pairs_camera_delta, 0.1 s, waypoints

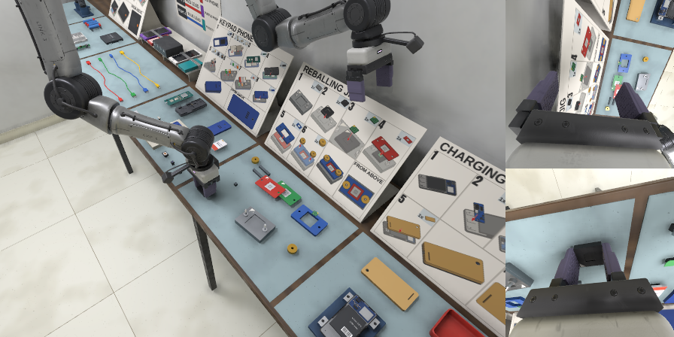R -143 54 947, 0 69 72, -64 -56 53, 39. L 285 -193 757, 23 85 47, -78 45 -42, 94. Base. Camera 747, 0 -69 -73

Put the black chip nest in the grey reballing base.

R: position x=+0 y=-4 z=-4 rotation rx=+0.0 ry=+0.1 rz=-0.1 grip=-5 | L: position x=+0 y=+0 z=+0 | base forward=+0 left=+0 turn_left=+0.1
